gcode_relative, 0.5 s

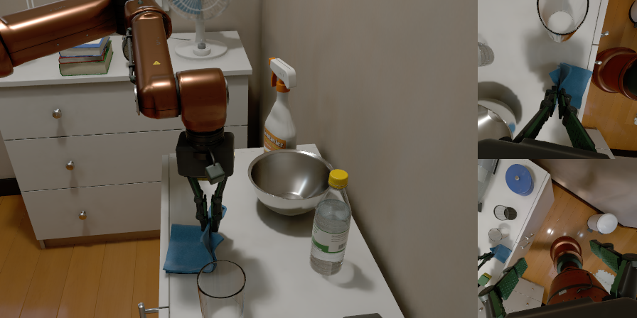R 510 6 401, 0 0 -100, 0 -100 0, 138. L 468 471 84, 0 1 -100, -81 -59 0, 6. Camera 909 -11 656, -51 66 -55, 79 61 0

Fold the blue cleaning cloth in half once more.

T2 G91 G1 X-38.6 Y-28.7 Z-40.8 A1.4 B-2.4 C0.0 S4.1
